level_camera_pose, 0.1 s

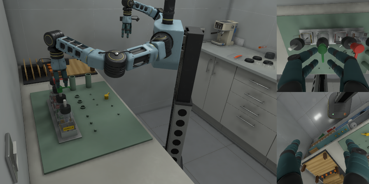R -65 388 1605, 0 100 0, -12 0 -99, 112, tips 19 -66 131, 19 66 131, -19 66 131, -19 -66 131. L -351 486 932, 3 100 -1, -43 2 90, 24, tips 19 20 131, 19 -21 131, -19 -20 131, -19 20 131. Base. Camera 736, 3 48 88, 100 -6 0
R484597651500600500488500401112t500500500i500500500m500500500r500500500 L412621483503600499457502590024t500500500i500500500m500500500r500500500 B500500500

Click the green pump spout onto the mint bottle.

L411621482502600499456502590016t500495500i500505500m500505500r500495500
